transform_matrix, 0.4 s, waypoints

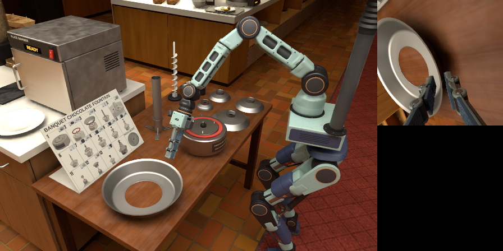R 559 339 91, 14 55 -82, -20 -80 -57, 20. Base. Camera 151 1313 923, 27 -80 -54, -95 -33 1
matrix: 0.971 -0.198 0.137 0.559 -0.241 -0.798 0.552 0.339 0.000 -0.569 -0.822 0.091; gripper: 0.020
base: 0.000 0.000 0.000

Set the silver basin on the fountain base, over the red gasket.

matrix: 0.965 -0.224 0.136 0.572 -0.262 -0.820 0.509 0.380 -0.003 -0.527 -0.850 0.034
